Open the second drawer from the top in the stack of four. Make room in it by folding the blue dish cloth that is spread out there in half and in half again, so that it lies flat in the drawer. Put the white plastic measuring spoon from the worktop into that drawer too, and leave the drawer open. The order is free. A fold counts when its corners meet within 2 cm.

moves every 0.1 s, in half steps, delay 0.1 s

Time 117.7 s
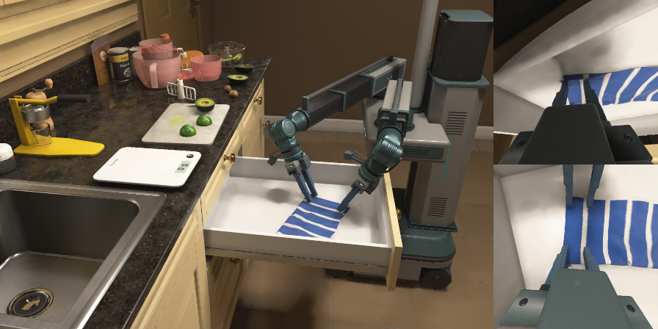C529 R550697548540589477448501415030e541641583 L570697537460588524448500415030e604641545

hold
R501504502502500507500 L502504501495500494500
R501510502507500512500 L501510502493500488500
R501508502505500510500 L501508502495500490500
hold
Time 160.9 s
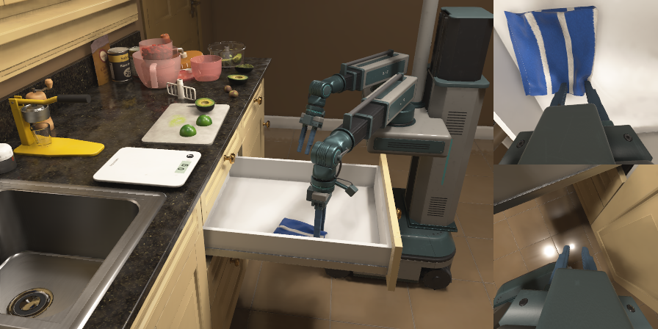C529 R550693621473591467423500563024e586636658 L548698503496599490539511591035e564636529

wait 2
R500500500
R500502500 L501500498
L501502498498500501500
L499500498
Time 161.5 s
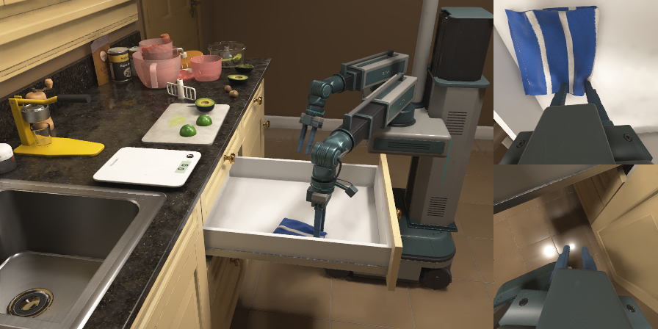C529 R550693621473591467423500563024e586636658 L548699502496599490539511591035e564636528

hold
hold
L500500500
L501500502
L503500505
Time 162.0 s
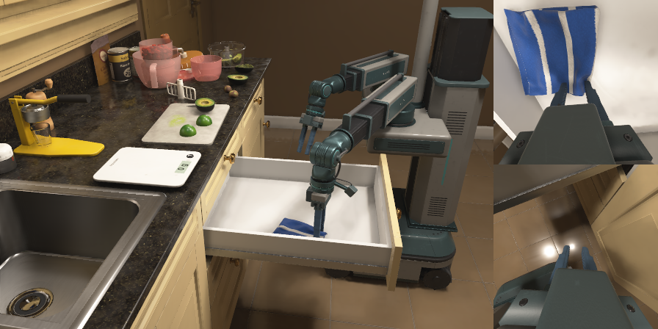C529 R550693621473591467423500563024e586637658 L548699502497599490539511591034e563637528

L504500509
L505500512
L507500512
L505500512
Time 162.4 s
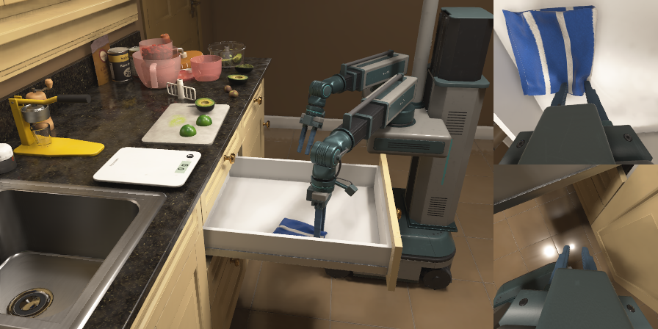C529 R550693621473591467423500563024e586637658 L548699503496599489539511591033e564637530

L504500509
L502500507
hold
hold
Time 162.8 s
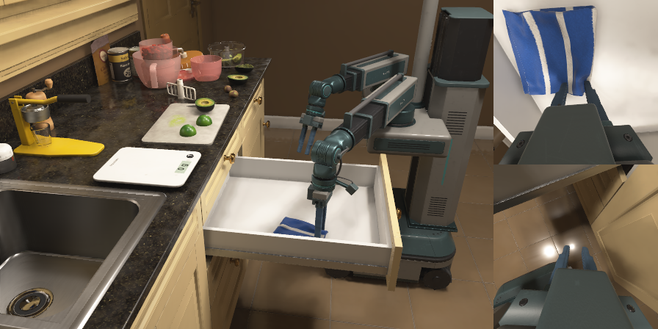C529 R550693621473591467423500563024e586637658 L549699504496599489539512591033e565637531

L501500504504500501500
L501502504508500500500
L499502502511500499500
L499502502509500498509
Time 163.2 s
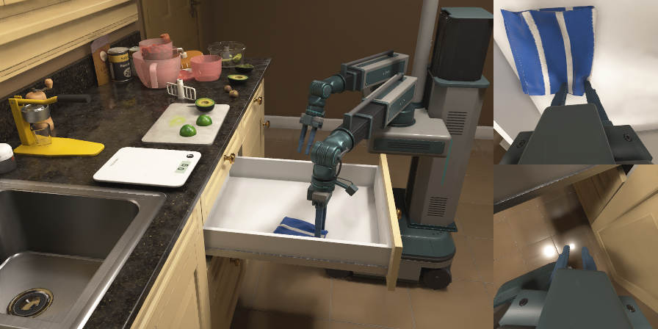C529 R550693621473591467423500563024e586636658 L549699505498600493539508592034e564636530

L499502502506500500500
hold
hold
L501500504
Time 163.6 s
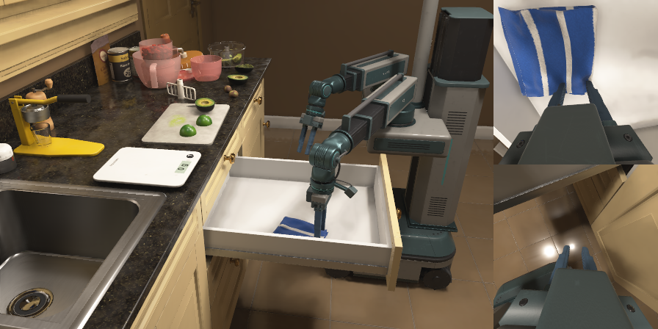C529 R550693622473591467423500563024e586637658 L549699504500600497540503592041e563637526

hold
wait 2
L501500502504500501500
L499500502511500499508
L499500502513498498500
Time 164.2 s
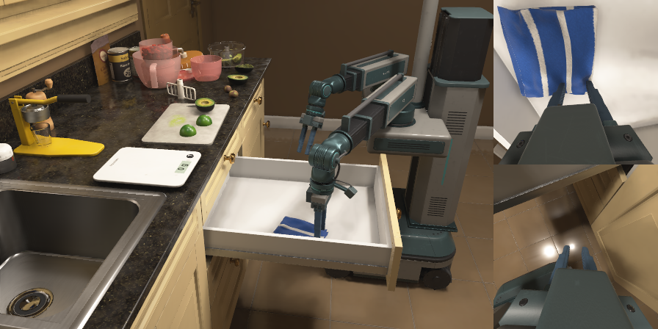C529 R550693621473591467423500563024e586637658 L549699505501600499540500592041e562637526

L499500502513498498516
L501500504
L502500507
L502502507
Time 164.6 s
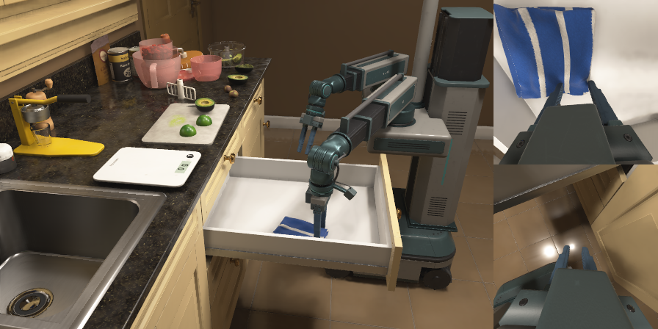C529 R550693622473591467423500563024e586637658 L549699506503600504539495592056e561637522

L501502504
L501502504504500501500
L501502504499500502500
hold
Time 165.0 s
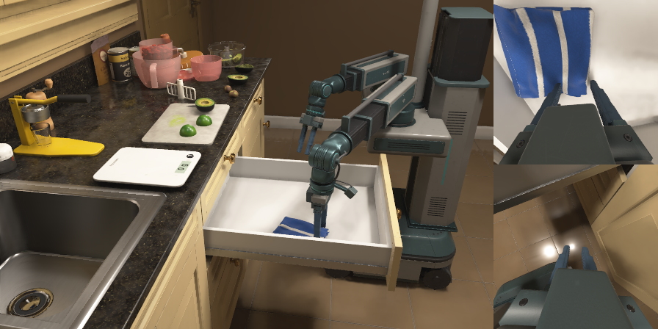C529 R550693621473591467423500563024e586637658 L549699506501600501539499592058e562637525

hold
hold
L500498500508500500492
L499498498508500500485
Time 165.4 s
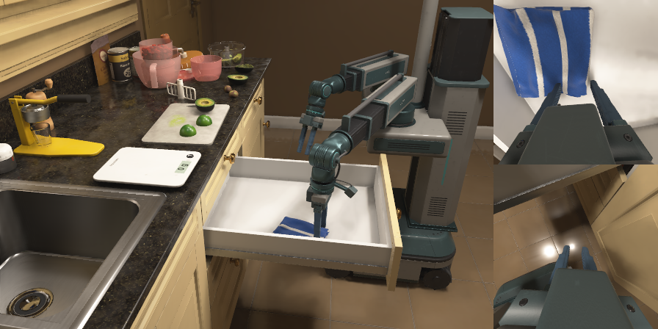C529 R550693621473591467423500563024e586637658 L549699506501600499539501592058e562637526

L497500495
L496500493506500500479
L497500495
L499500498
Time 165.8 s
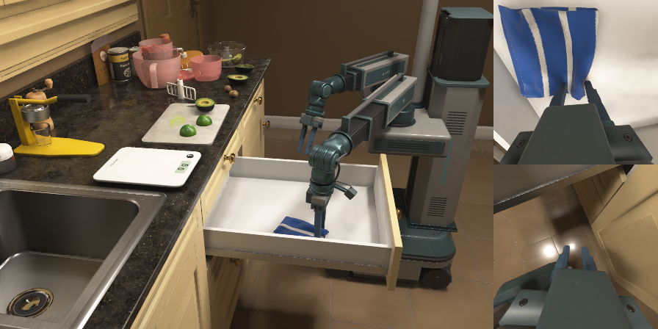C529 R550693621473591467423500563024e586636658 L548699504500600500539500592036e562636524

L499500498
L499500498
hold
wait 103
L499500498507500498500
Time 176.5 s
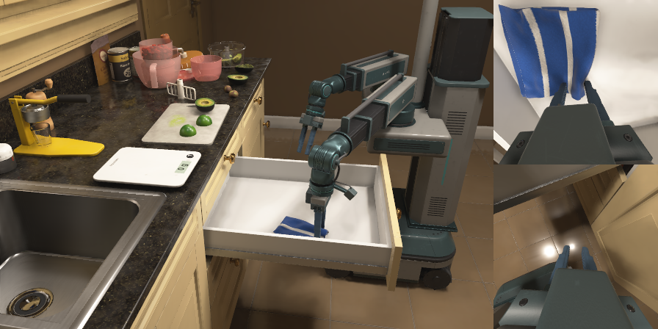C529 R550693621473591467423500563024e586637658 L548699504501600501539499592036e561637523

L499500498511500497494
L499500496513500498500
L497500495513500498500
L498500493
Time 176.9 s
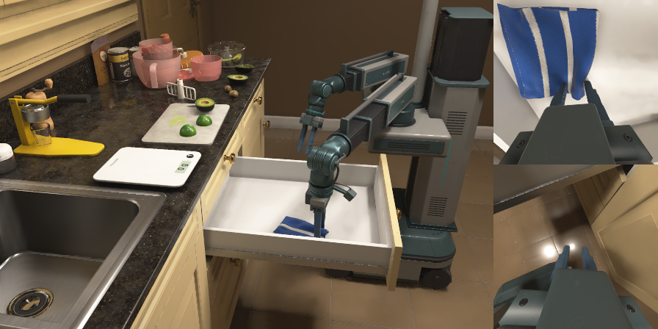C529 R550693622473591467423500563024e586636658 L548699504503600505539494592035e560636521

L498500493
L499502498499500502500
L499502498493500504500
L499502498490500505500
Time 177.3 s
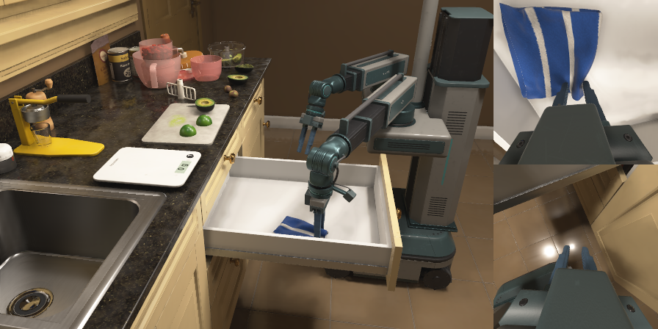C529 R550693622473591467423500563024e586637658 L548699503502600504539496592029e560637520

L499500498492500506500
L499500496494500505503
L499498496499500502503
L499498498502500501503
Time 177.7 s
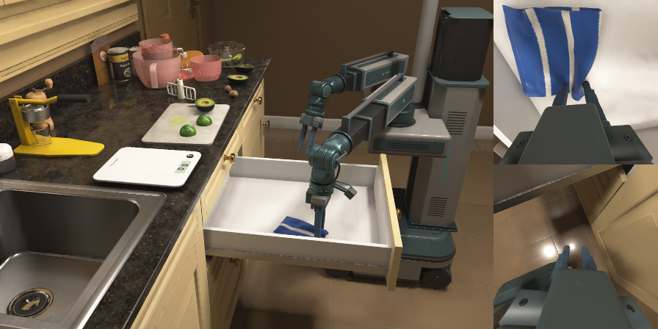C529 R550693621473591467423500563024e586637658 L548699503499600497539503592029e562637525

L499498498502500501503
L499498498502500501497
hold
hold
L499498498506500500509
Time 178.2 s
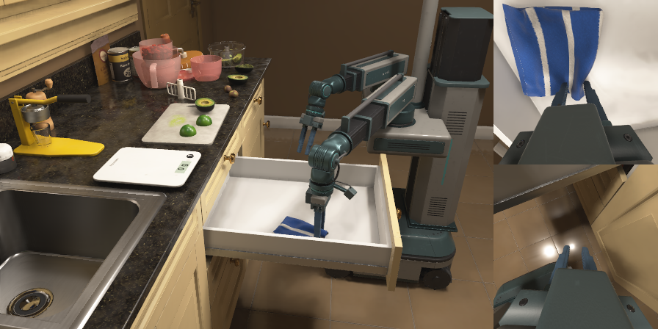C529 R550693621473591467423500563024e586637658 L548699503500600497539503592032e562637525

L498498499511500497500
L500498500518500495500
L500498500523500494500
L500496500525500493500
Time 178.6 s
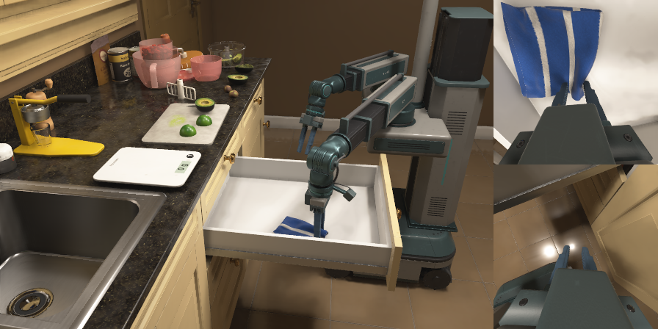C529 R550693622473591467423500563024e586636658 L548699503503600504539495592031e560636521

L500496500523500492500
L500494500521500493500
L500496500516500494500
L500496500511500497500
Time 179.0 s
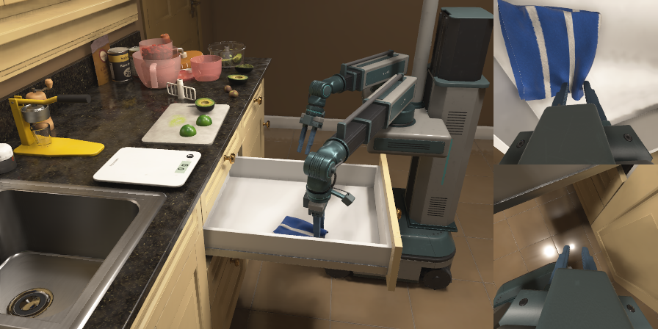C529 R550693622473591467423500563024e586636658 L548698503507598516538482591030e557636513

hold
hold
L501498502504500499511
L501498504504500501520
L502500507501500502500
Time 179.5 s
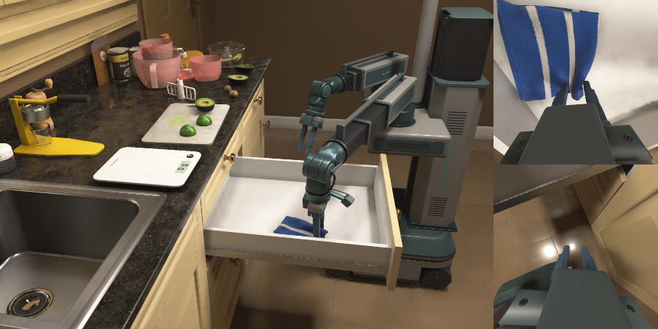C529 R550693621473591467423500563024e586637658 L548698503509598518538480590031e556637512

L504500509499500502500
L501504504497500503500
L502504507497500503500
hold
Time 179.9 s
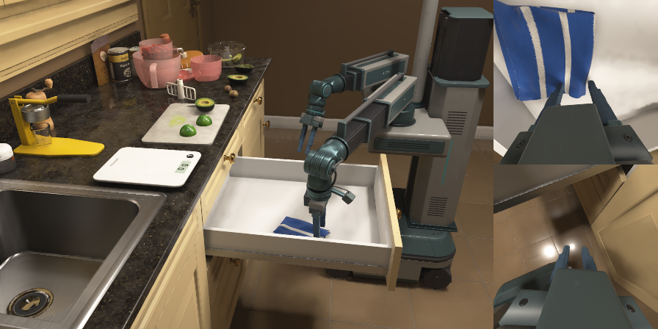C529 R550693622473591467423500563024e586636658 L549698504507599514538484591049e557636515

L499502498500500500500
L499502498
hold
R499500498
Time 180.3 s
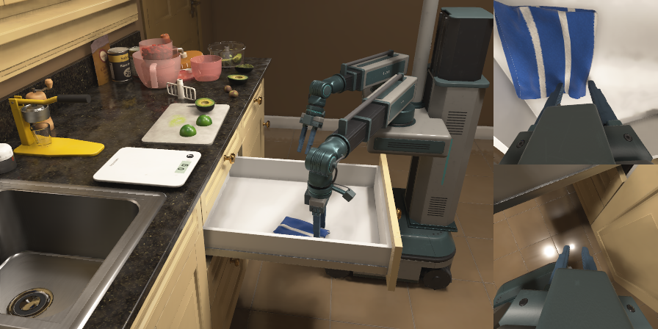C529 R550693622473590467423500563024e586637658 L549698505505600508539491592049e559637519

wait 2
R499496498 L498496499
R499490498e500488500 L498490499e496488484
R499486498e500486500 L499486498e496486484
hold
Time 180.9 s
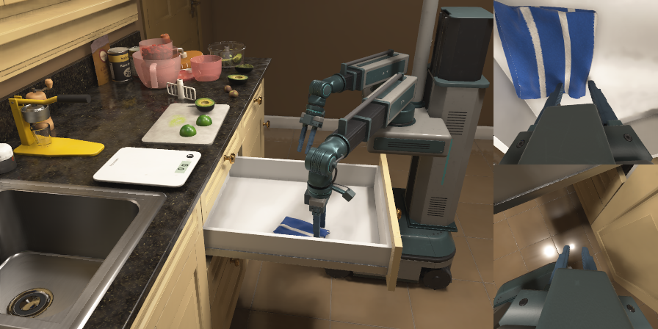C529 R550692621473591467423500563024e586636658 L549698504506599509539490592050e559636519

hold
hold
L502496501494500505495
L501498498490502507500
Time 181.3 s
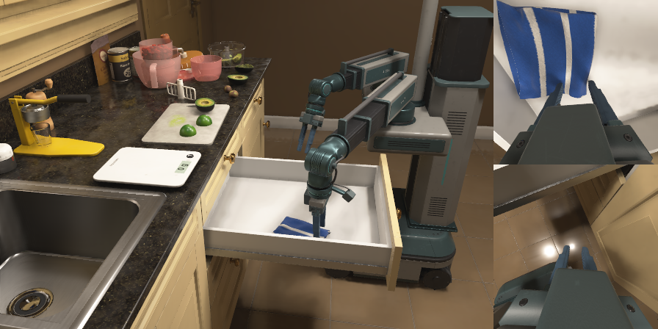C529 R550692621473591467423500563024e586635658 L548697504506599512539487591050e558635517

hold
L500496500498500501500
hold
hold
